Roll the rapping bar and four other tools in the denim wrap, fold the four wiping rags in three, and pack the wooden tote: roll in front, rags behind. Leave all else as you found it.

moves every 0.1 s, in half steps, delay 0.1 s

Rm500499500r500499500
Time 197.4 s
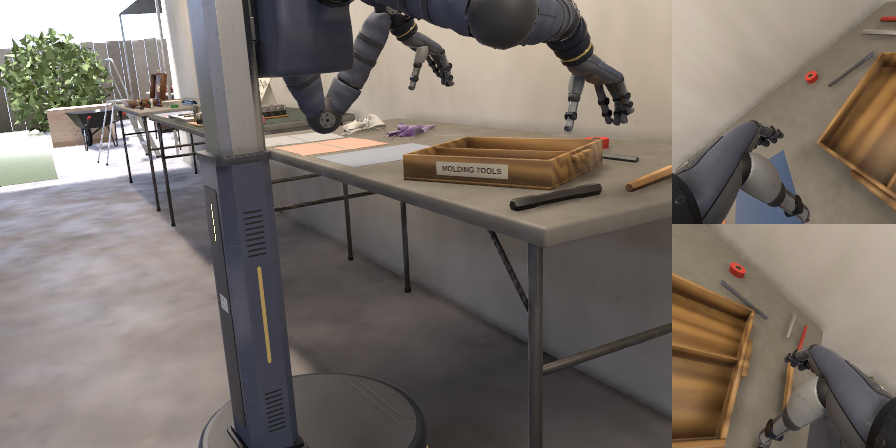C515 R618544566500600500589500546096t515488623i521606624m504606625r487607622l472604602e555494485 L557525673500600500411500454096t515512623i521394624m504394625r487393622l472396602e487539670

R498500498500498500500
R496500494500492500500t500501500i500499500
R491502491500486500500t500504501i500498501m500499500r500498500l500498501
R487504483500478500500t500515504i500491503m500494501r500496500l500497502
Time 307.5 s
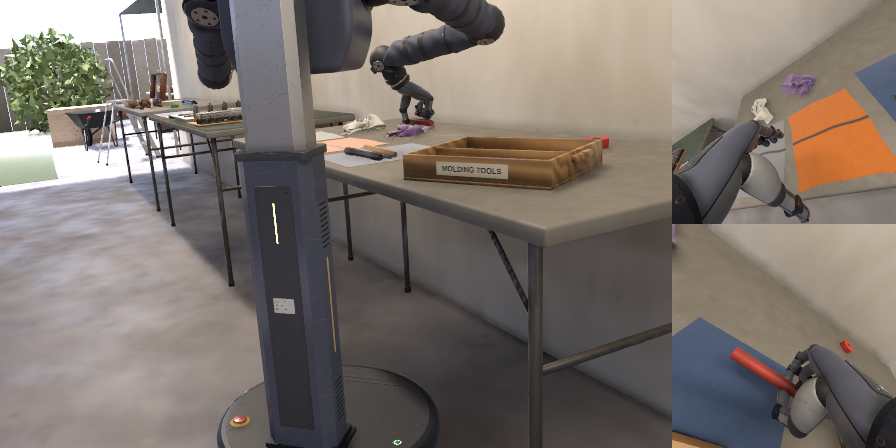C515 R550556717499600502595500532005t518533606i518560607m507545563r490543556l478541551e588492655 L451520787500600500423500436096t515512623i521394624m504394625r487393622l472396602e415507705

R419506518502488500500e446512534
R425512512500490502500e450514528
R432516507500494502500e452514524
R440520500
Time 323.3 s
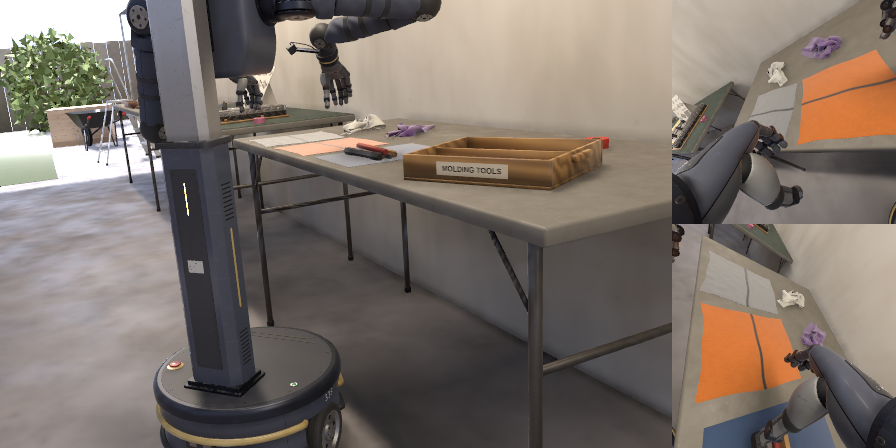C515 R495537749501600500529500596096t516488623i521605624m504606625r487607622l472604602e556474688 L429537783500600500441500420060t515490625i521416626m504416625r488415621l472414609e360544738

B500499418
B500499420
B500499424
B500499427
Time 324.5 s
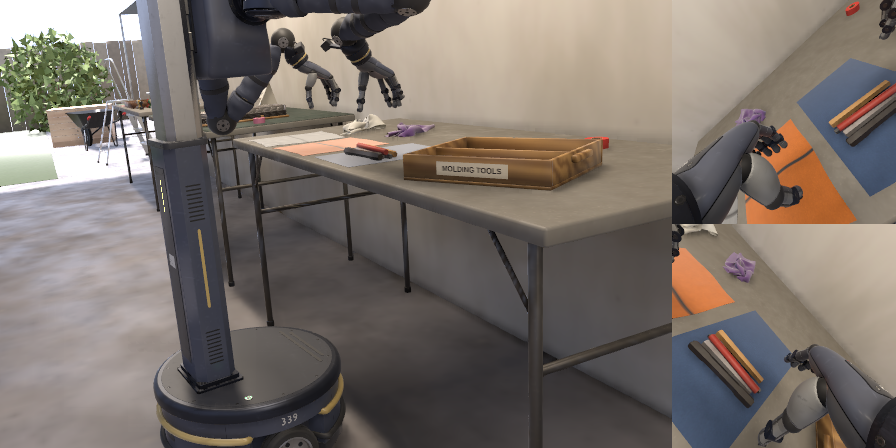C515 R523537694501600500577500563096t516488623i521605624m504606625r487607622l472604602e538474607 L486537759500600500406500466060t515490625i521416626m504416625r488415621l472414609e405544760

R500500500500498500500 L498500502 B500499471
R500500502 L498500502 B500499477
B500499483
B500499490
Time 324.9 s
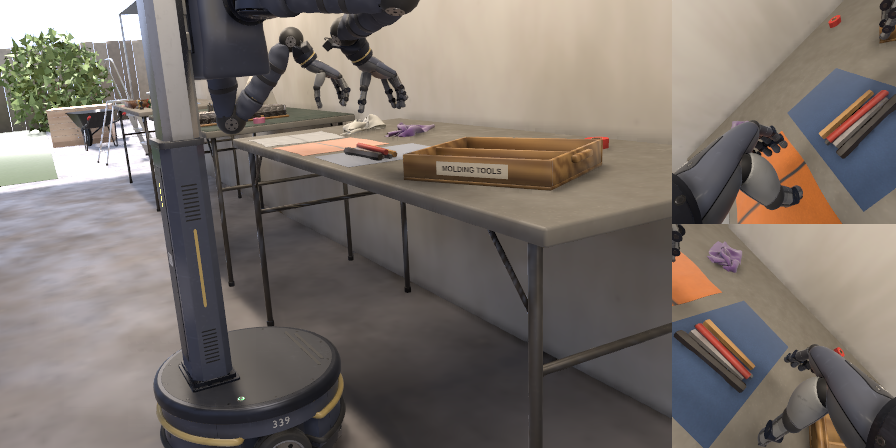C515 R524537685501600500582500557096t516488623i521605624m504606625r487607622l472604602e532474597 L493537753500600500403500474060t515490625i521416626m504416625r488415621l472414609e413544761

hold
hold
R500500502
hold
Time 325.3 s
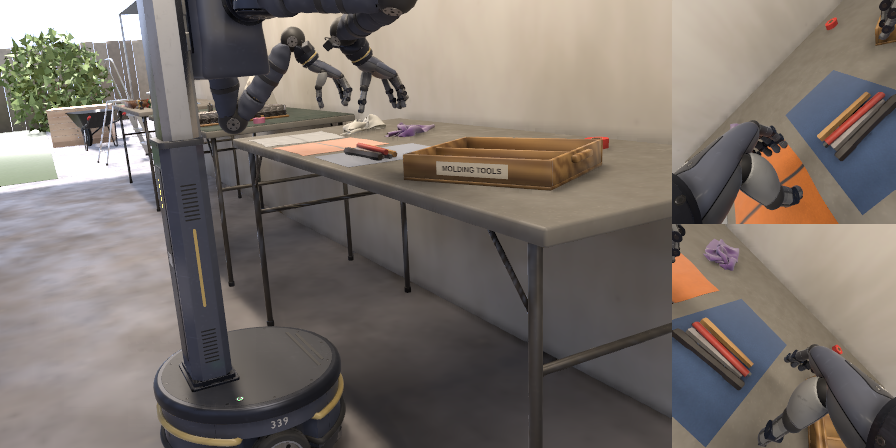C515 R524537684501600500583500556096t516488623i521605624m504606625r487607622l472604602e530474595 L493537752500600500403500475060t515490625i521416626m504416625r488415621l472414609e414544761

hold
hold
R492510503502502500500t499503501i500497501m500497500r500497500l500498501 L497508490498498500500t500497500i500501500m500501500r500501500l500501500 B500500500
R482522505502506502500t499509501i500496501m500496500r500496500l500497502 L494520478498496498500t500491500i500504500m500502500r500504500l500503500
R467540510504510504500i500489501m500488500r500489500l501492504 L493540462496492498500t500497500i500501500m500501500l500503500
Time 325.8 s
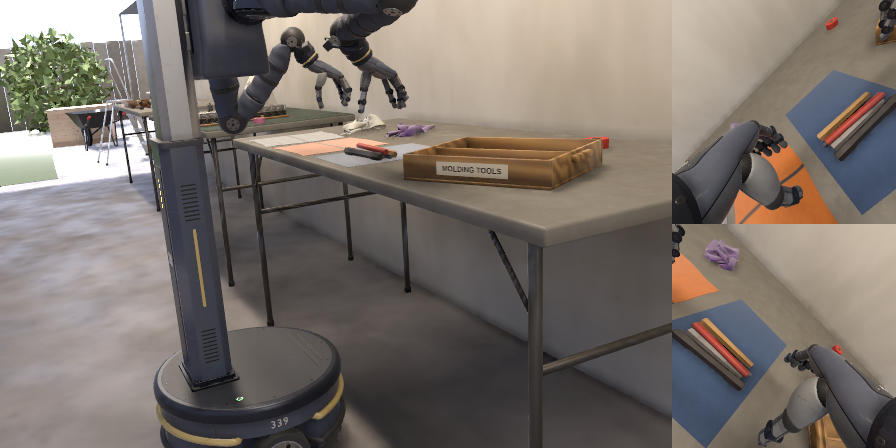C515 R523538685501600500583499556096t515488623i521605625m504605625r487606622l472604603e530475595 L493538751500600500403500475059t515490625i521416626m504416625r488415621l472414609e414544761

R457554513506516504500t500510500i500487500m500488500r500489499 L490558449492490499500t500489499i500506500m500504500r500506500l500505500
R449564516508518503500t500512500i500489500m500488500r500490499l501492504 L488566441490488497500t500499500i500503500r500503500
R445568518508518505500t500513500i500490500m500488500r500489500l500492503e500572548 L486566439492486497500t500498500i500505500m500505500r500505500l500504500
R449568514508514505500t500513500i500488500m500488500r500487500l500490502e493564543 L486566445492488497500i500503500m500505500
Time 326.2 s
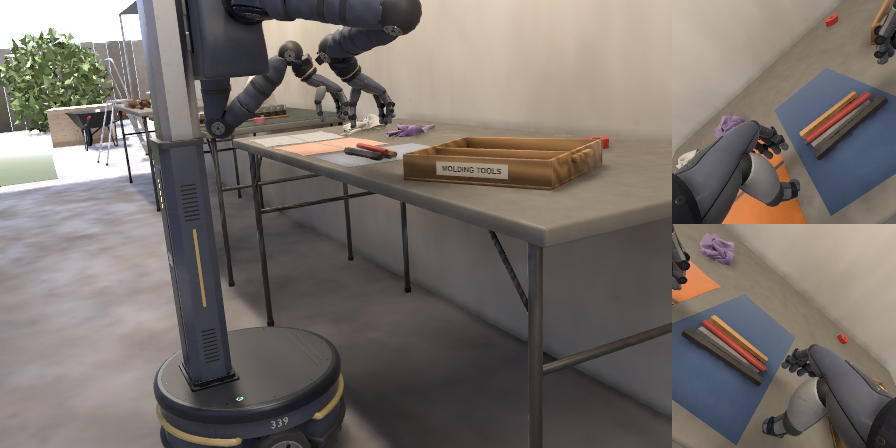C515 R515549687498600505588500547075t515501624i521590625m504592625r487593621l473595607e532486603 L491549741502600495405500468046t515481624i521421626m504419625r488421622l472419609e403546752

R460564507506512504500t500512500i500489500m500488500r500488500l500487501e490554529 L487564457494492496500t500495500i500503500m500501500l500502500
R474558502t500503500i500500499m500499500r500494500l499494499 L486560473496494498500t499500500m500502500
R482552499t501513498i500496499m500497499r500495500l499495498 L485554485t500501500
R488544497500500500500t500502500i500496500m500496500l500502499 L488546495
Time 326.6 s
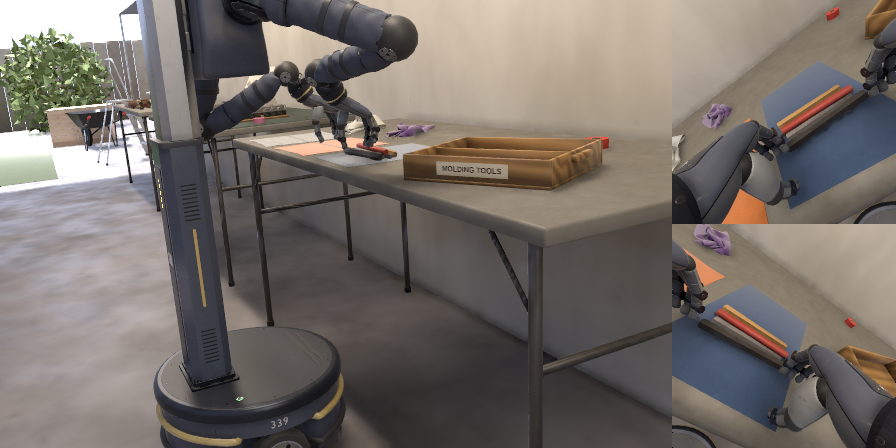C515 R506562689496599509592500539049t515515624i521579625m504579625r487580621l473579610e530498609 L489562732504599490408500461041t515480624i521424626m504423625r488424622l472422609e392546744

R494534496t500502500m500495500r500497500l500498500 L492536499t500501500
R498522498t500508500i500495500m500497500 L496522500
R500512498t500499500i500499500m500499500l500498500 L498512500
L500506500
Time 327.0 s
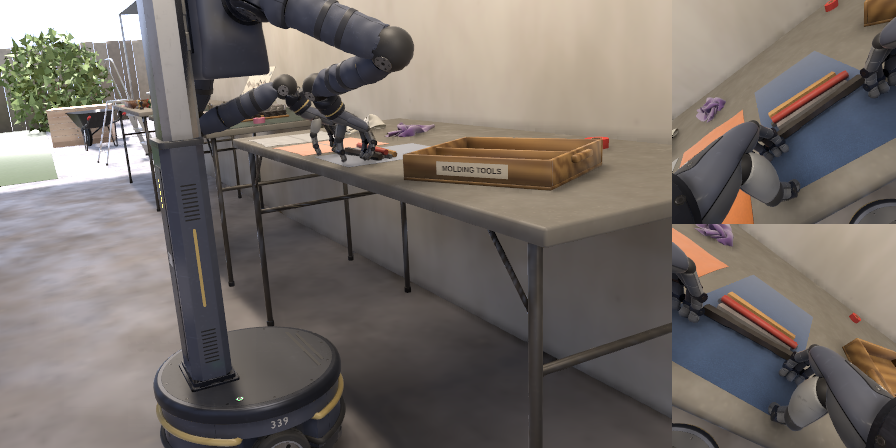C515 R505570689496599509592500539040t515520624i521575625m504575625r487576621l472578609e528502610 L487570731504599490408500461043t515482624i521425626m504424625r488424622l472422609e386544743

hold
R500500500i500501500
hold
hold
R504502502 L504502502
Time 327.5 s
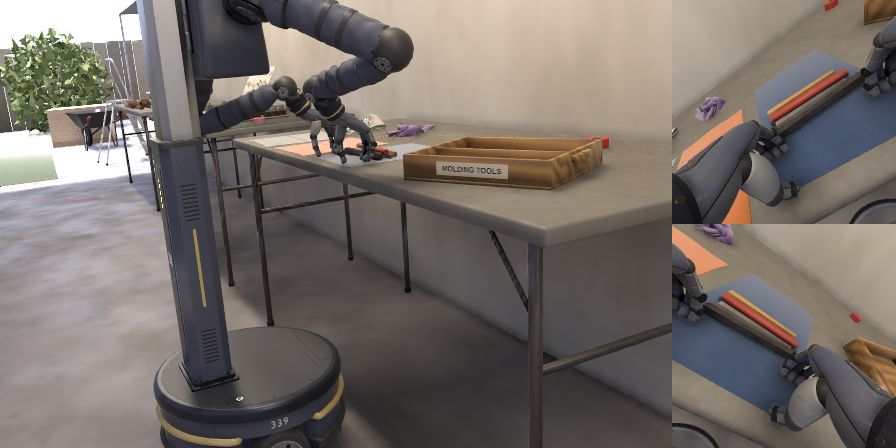C515 R504570689496599509592500539042t515518624i521575625m504575625r487576621l472578609e527503609 L487571731504599490408500461043t515482624i521425626m504424625r488424622l472422609e386544743

R506504504 L506504502
R504506504 L506506502
R502506502 L502506500
R500506500 L500508500
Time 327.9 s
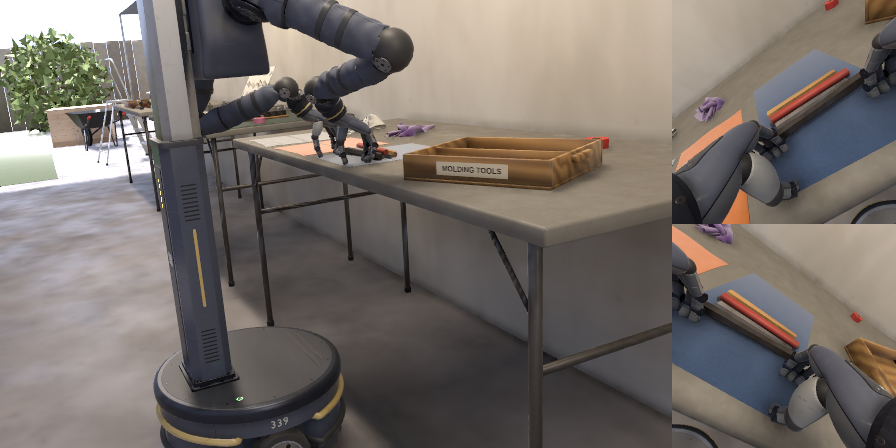C515 R505571689496599509592500539042t515518624i521575625m504575625r487576621l472578609e527503610 L488572731504599490408500461042t515482624i521425626m504425625r488424622l472422609e387544743

R498506500
R498506500
Rm500501501
R500506500 Lm499498501
Rt500502500i500498500m500499501r500498500l500498500 Lt500499500i500501500r500503500l500503500
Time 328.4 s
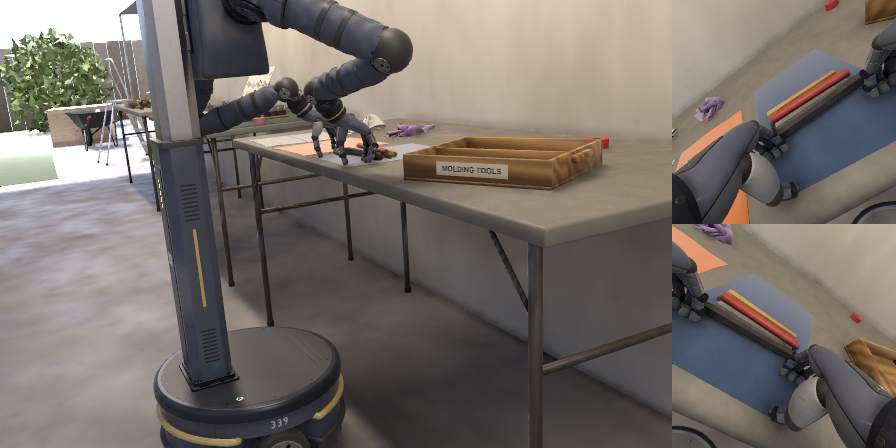C515 R505572690497599510592499539041t515518624i521575625m504575624r487576621l472578609e527503610 L488572731505599490408500461042t515482624i521425626m504425624r488424622l472422609e387544743

R500506500t501509499i500495499m500499500r500494500l500494500 L500506500t501491499i500505499m500501500r500506500l500506500
R502506502t502520496i500490498m500496499 L502506502t501481496i500510498m500504500
R504506502t502529492i499485497m500492499r500495500l500495500 L504508502t502472492i500515497m500507499r500504500l500504500
R504504502t502525492i499486497m500492499r500497500l500497500 L504506502t502474491i500515496m500508498r500504500l500504500
R504504500i500490498m500492500r500496500l500495500 L502506502t502483494i500511497m500508499r500505500l500505500
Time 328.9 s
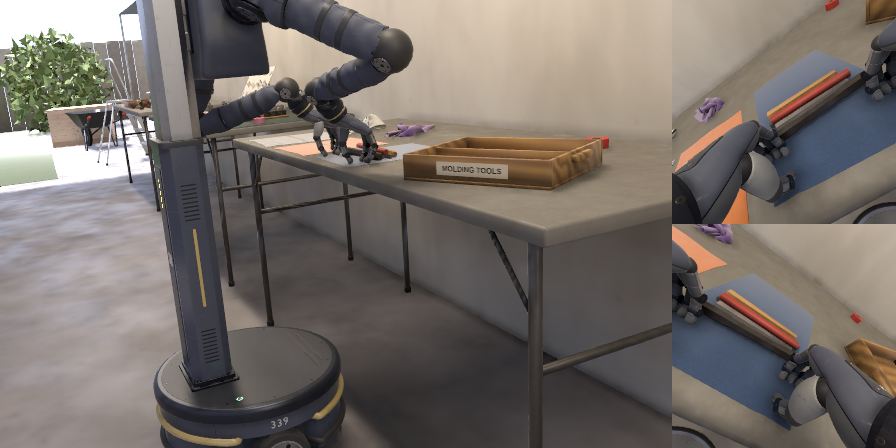C515 R506572690497599509592499539016t517537621i521565623m504571623r488570621l472572609e527503610 L489572732505599491408501461018t516465621i521435624m504429624r488430622l472428609e387545744

R504504500t498481507i501507503m500501502r500499500l500498500 L502506502t500497500i500504499r500505500l500505500
R502506502m500500502 L502506500t499506504i500500501m500503501r500505500l500505500
R502506502t498483506i500505502m500500502r500499500l500499500 L502506500t498519507i500493503m500499502r499500500l501500500
R504506502t500499501m500503502r500496500l500496500 L502506502t499514506m500496502r500501500l501502500
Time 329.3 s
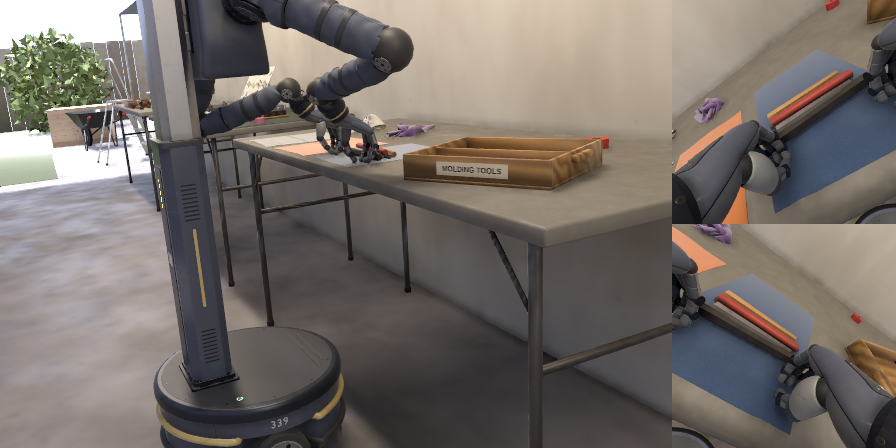C515 R507572690497599510592499539015t516534623i521564625m504565623r488567621l472569609e528503610 L490572732505599491408501461000t517454618i521442622m504436623r488436621l472434609e388545744

R504506502t500507499i500497499m500502501r500495500l500495500 L504508502t499510504i500497502m500500502l501500500
R506506502t501516495i500492498m500500501 L504508502t500500501m500497501r500502501l500503500
Rt502524490i499487496m500497499 L504508502t501488496i500506498m500501500
R506506502t503522490i499488496m500496499r500499500l500499500 L504508504t503476491i500512496m500504499r500503500l500503500
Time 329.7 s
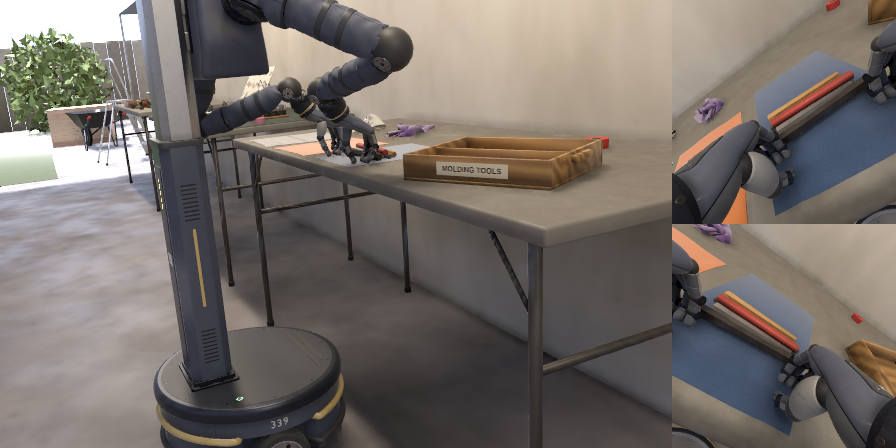C515 R508572691496599509592500539009t516539622i521561624m504563623r488562621l472564609e528502610 L490572732505599490408501461014t515466623i521437625m504437624r488437621l473435609e389545744

R506504502t501511495i500493498m500498500r500499501l500498500 L504508504t503475489i499514495m500506499l500502500
R506504502t499485506i501503502m500502503r500499501l500498500 L502506502i499509497
R506504502t499487506i500501502m500501503r500498501l501496500 L502504502t502490496r500501501l500502500
R506504502i500500502m500500503 L504504504t502491496i500510497m500501500l500502500
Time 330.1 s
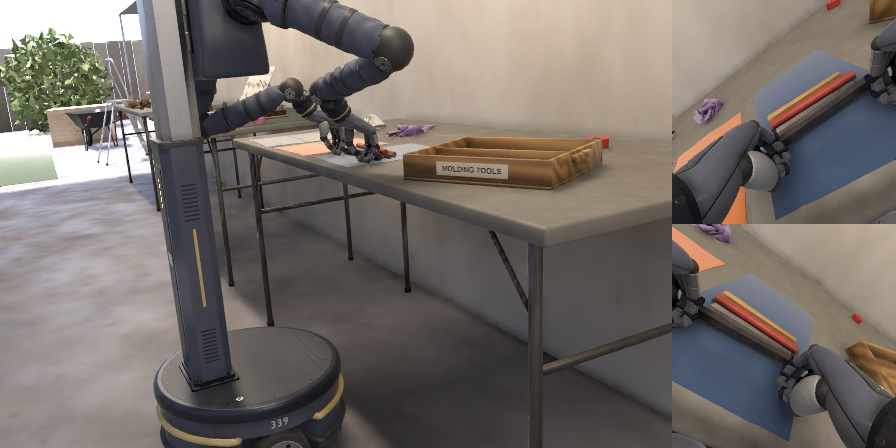C515 R509572691496600509592500539000t516548619i521557624m504559622r488558621l472562609e528502610 L491572733504599491408500461000t516450618i520442624m504442622r488441621l473438609e390545744

R506504502t500499502i500499501m500499502r500496501l500495500 Lt502492497m500501500r500501501l500502500
R506506502i500497501m500499502r500496500l500495500 L504506502t499509506i500500502m500500503r499503501l500505500
R506506502t500502501i500496501m500498502r500495500l500495500 L504506502i500501502r499503501l500505500
Rt500504500i500495500m500498501r500495500l500495500 L504506502t500506504i500502501m500500502r500504501l500505500
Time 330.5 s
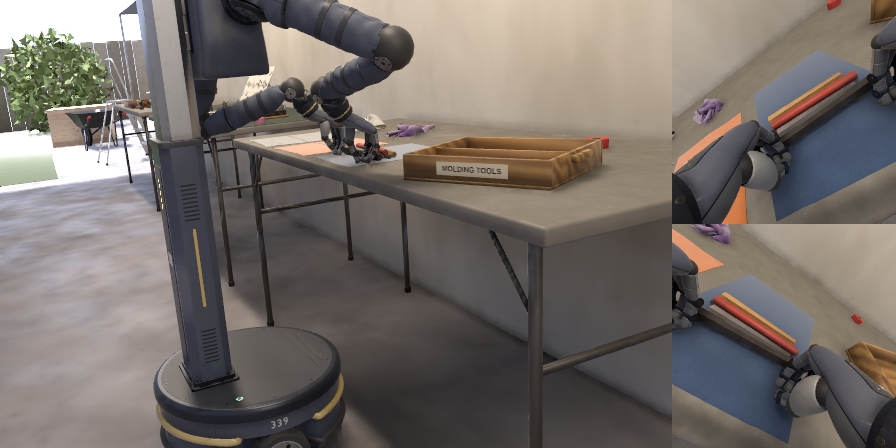C515 R509572691496599509592500539002t515539624i521556625m504556624r488555622l472557609e528502610 L492572733505599490408500461000t515452621i521443624m504443623r488445621l472441609e391546744

Rt500505500i500494499m500497501r500495500l500495500 Lt500499501i500504500m500502501r500505500l500505500
Rt500505500i500494499m500497501r500495500l500495500 Lt500497501i500505500r500505500l500505500
Rt500506500m500497501 Li500505500m500503501r500505500l500505500
R502506498t500507499m500496500 Li500507499m500503501
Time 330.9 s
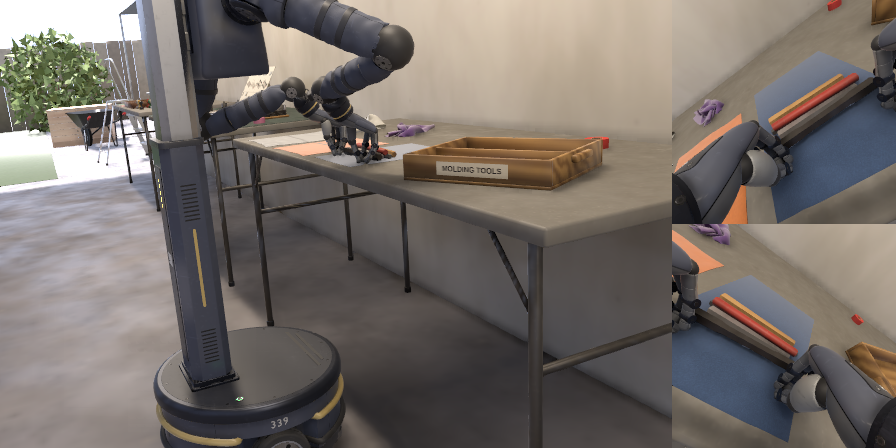C515 R510571692496599510592500539000t515540625i521551626m504552625r488549622l472551609e528501610 L493572733505599490408501461000t514456625i521446626m504446624r487450622l472448609e392546744

Rm500495500 L500508500i500508498m500504501
Rt501513496i499493497m500497499 L498508500m500504501
Rt503525490i498487494m500495497 Lm500504500
R500508498t505536483i498482491m500492495 Lt501487496i499508497m500501499
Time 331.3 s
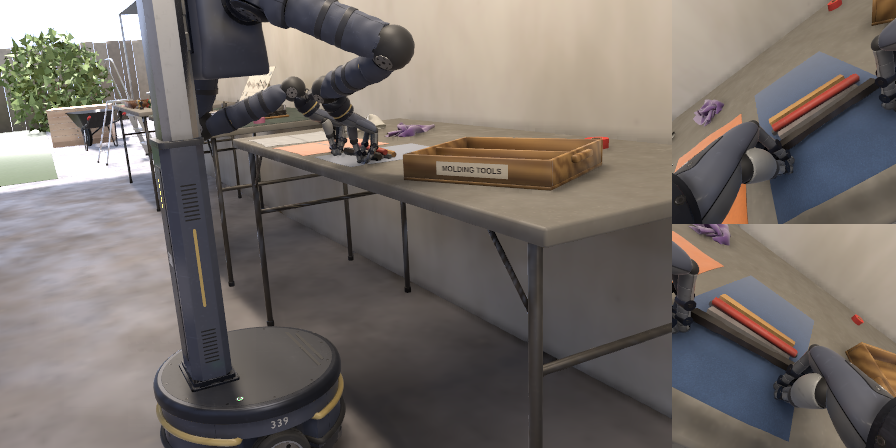C515 R510571692496599510592500539000t514541626i521549625m504549625r488547622l472549609e528501610 L493572733505599490408501461000t514457626i522448626m504450625r488453622l472451609e392546744

Rt506536483i498482491 Lt503475490i498514494m500503497
Rt507535483 Lt505465483i497520491m501506496
Lt505466483
Rt506531485
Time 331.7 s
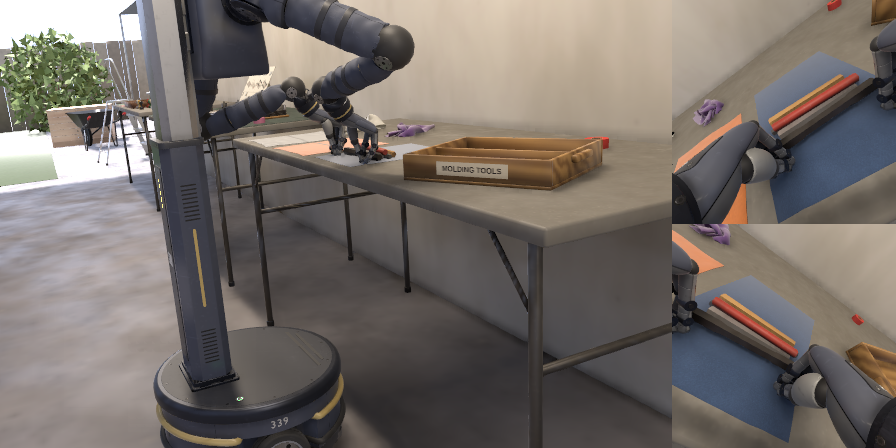C515 R510572692496599510592500539000t513547624i522549625m502548624r488547622l472549609e528502610 L493572733505599490408500461000t514452624i523449626m504450624r488453622l472451609e392546744

Lm500507497
R502502496 L498504500
R502500496m503493497 L498502500
R500494498 L498498500
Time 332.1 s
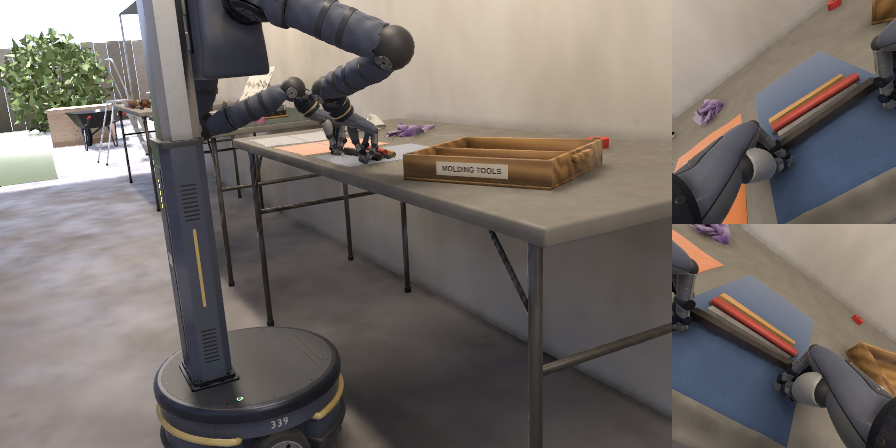C515 R510572692496599509592500539000t513550623i522549625m502548624r488547622l472549609e528501610 L493572733504599490408500461000t513450624i522448626m504451624r488454622l472451609e392546744

R498490500 L498492498
R498486502i496482491 L498488498
R498486500m500491495 L500488498
R500488500 L500488500
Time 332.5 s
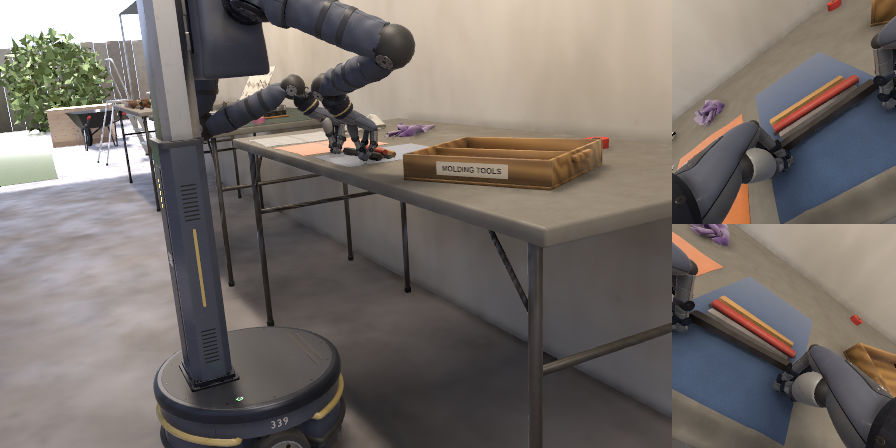C515 R510569691496599509592500539000t514551623i523549625m505549625r488547622l472549609e528501609 L492570733504599490408500461000t513450624i522448626m504451624r488454622l472451609e392546744

R500488500t501494501i499500500m499501500r500504500l500502500 L500488500
R500490500t501493501i499501500l500504500 L498490500t502506501i499502499m500499501r500496500l500496500
R498492500 L498492500
Rt502503498i498495498m501499499
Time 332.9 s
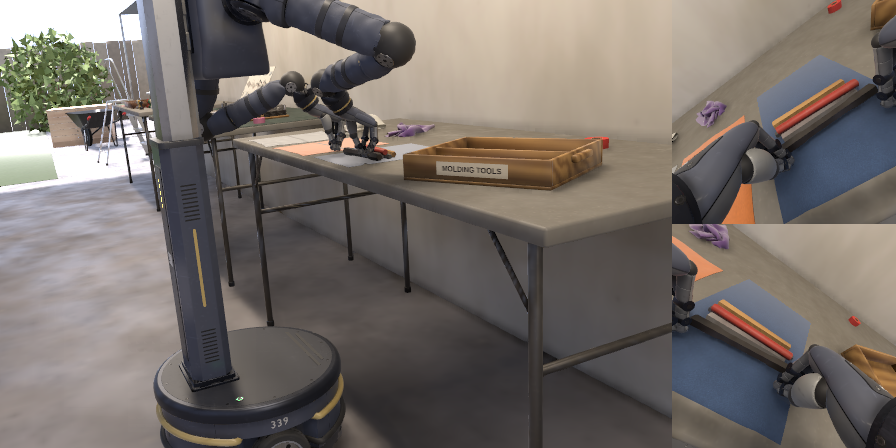C515 R510567691496599509592500539000t513548623i522551626m504549625r488550622l472551609e529500609 L492568733504599490408500461000t514453624i522447626m504451625r488452622l472449609e393546744

R500498500t503513494i498490496m501496498 L500498500t502492496i499508497m500501499
Rt504517492i498487495m501495498 Lt502486494i499511496m500502499r500499500
Rt504518491i498486494m500495497 Lt503482492i499513495m500503498
Rt504515493i498489495m500496497 Lt503481491i498514494m501504498
Rt503512495i498491496m500496498 Lt503484493i498512495m501503498
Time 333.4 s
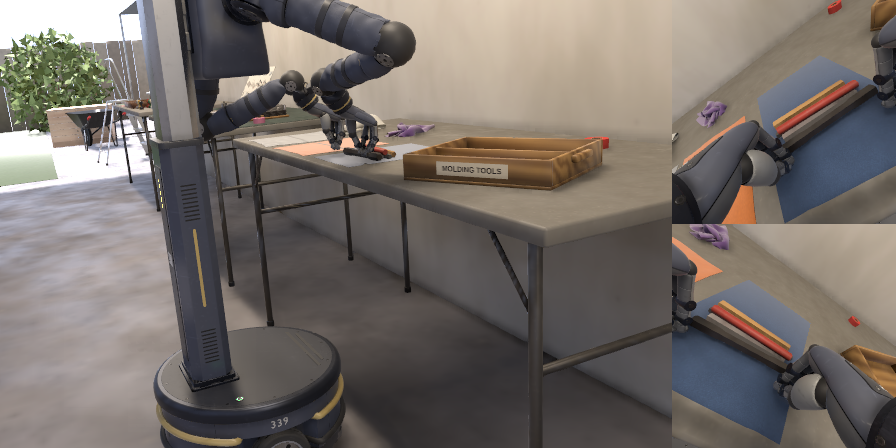C515 R510567691496599509592500539000t513549622i522550625m504549625r488551622l472553609e529500609 L492567733504599490408500461000t514453623i522448626m504451624r488449622l472447609e393546744

Rt504515493i498490495m501495498 Li498512495
Rt505517492i498488495 Lt503482492i498514494m500504498
Rt504515493i499489495 Lt503482491i498515494
Lt503483492i498514494
Rt504514494i499489496m501495498 Lt503485493i498513495m501504498
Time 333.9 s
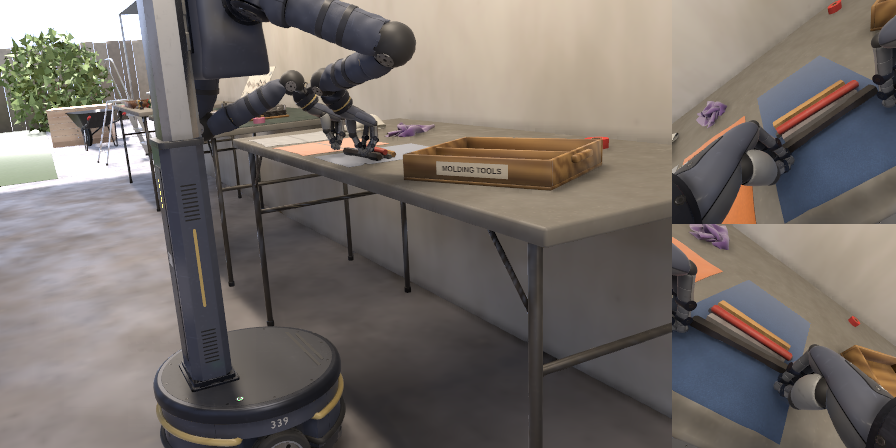C515 R510567691496599509592500539000t513550622i522550625m503550625r488551622l472553609e529500609 L492567733504599490408500461000t514451623i523448626m504451624r488449622l472447609e393546744

Ri498490496 Lt503487494i497511495m501503498
R498500498t503510495i497493496m501497498r500501500l500501500 L498500500t503490496i498509496m500502499r500499500l500499500
R496502498t502503499i498497498m501499499 L496500500t502498499i499506498m500500499
R494502494500500498500t502487502i499507500m500506500r500507500l500507500 L490500501502500498500t501513502i499493500m500489502r500493499l500492500
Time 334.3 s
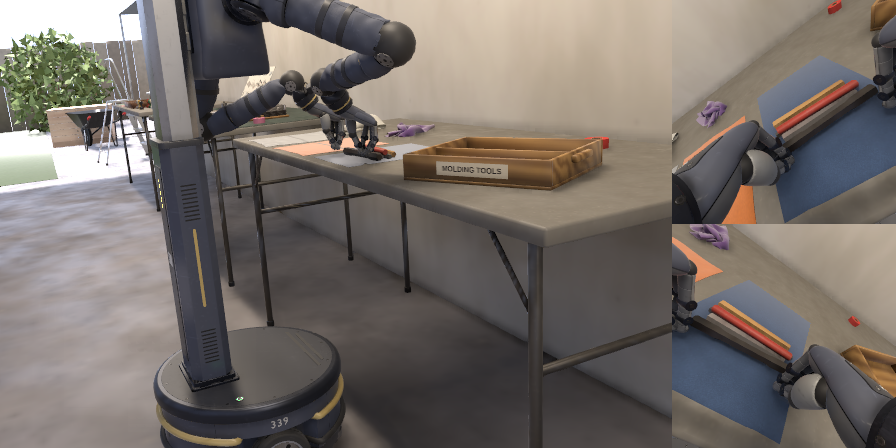C515 R510567691496599509592500539000t513550622i522550625m504550625r488551622l472553609e529500609 L492567733504599490408500461000t514451623i522447626m504451624r488449622l472447609e393546744

R491504493498500496500t502484503i500511501m500507501r499510500l500511500 L484502499504500498500t501518502i499491500m500490501r500493500l500492500
R489504491498502494500t502483502i500508500m500507500r500508500l500508500 L482504499506500498500t501514501i500493499m500490501r500492500
R489506493t501486502i500508500m500509501l499505500 L484504499506500500500t500509501i500494500m500495500r500497500
R492508495500500496500t500492500i499506500m500508500r500505500l500505500 L486506499504500500500t500506500i500495500m500494500r500493500l501493500
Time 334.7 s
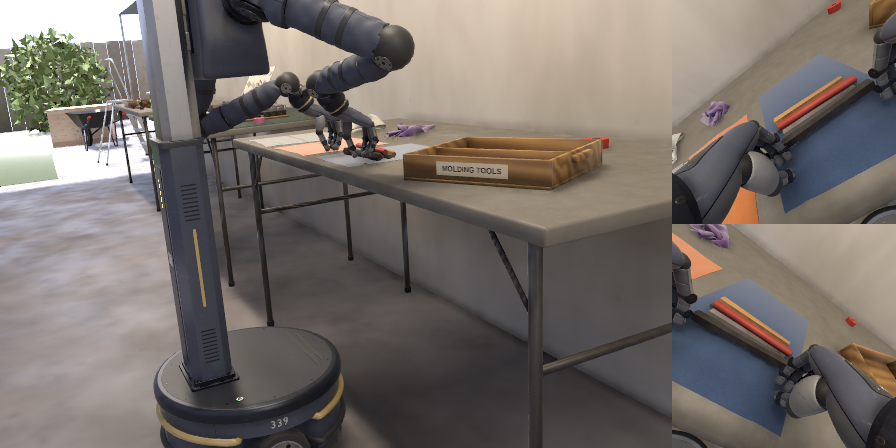C515 R508568690499600508592498538008t515535624i522560625m504557625r488561622l472563609e528501609 L489568733505600493408502461012t515467624i522439626m504440625r488441622l472439609e389545744

R496510496t500487500i499513500m500515500r500509500l501512500 L492508501t500513500i499487500m500487500r500488500l501488500
R496512496t500482500i499518500m500518500r500515500l500515500e500502506 L496510500t500518500i500483500m500482500r500483500l499485501
R498512498m500514500l501513500 L496510500m500486500l500485500
R500508500i500508500m500508500r500511500l500509500 L498510500m500492500r500490500
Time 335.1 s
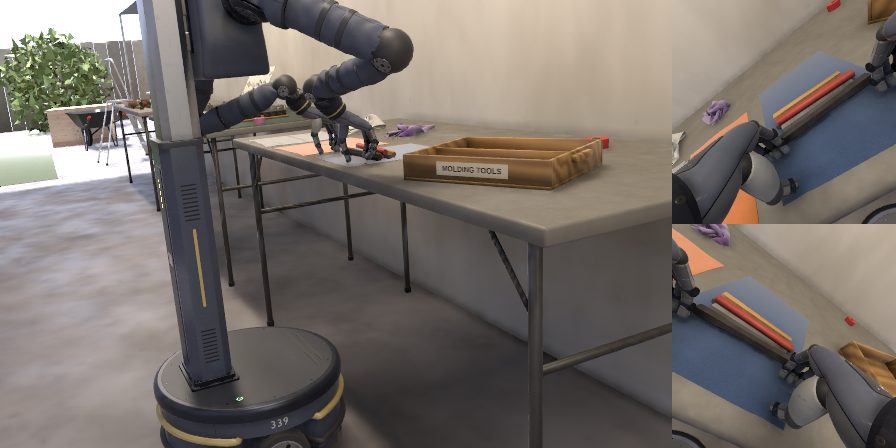C515 R507570689500600508592496539042t515519624i521576626m504575625r488573622l472576610e527503610 L487570733506600495408503461042t515482625i521424626m504424625r488426621l472425610e386544744

R498506500498500500500m500503500 Ll501495499
L500504500
hold
R500500500
